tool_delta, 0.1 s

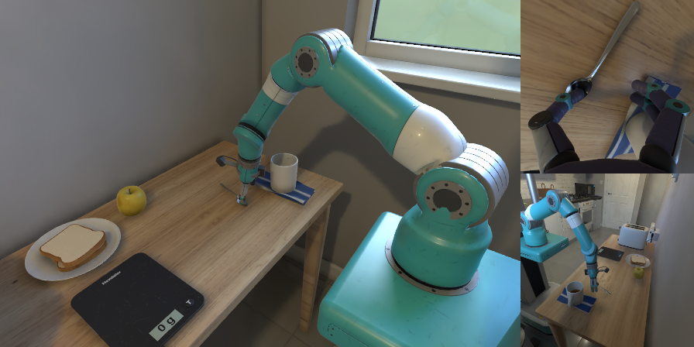R -41 545 760, -9 96 27, 21 -24 95, 59, tips 0 -37 115, 10 36 116, -10 36 116. Camera 564, 0 54 84, 100 0 0

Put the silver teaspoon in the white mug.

R482487496500496499506t500495501i500500500m500500500
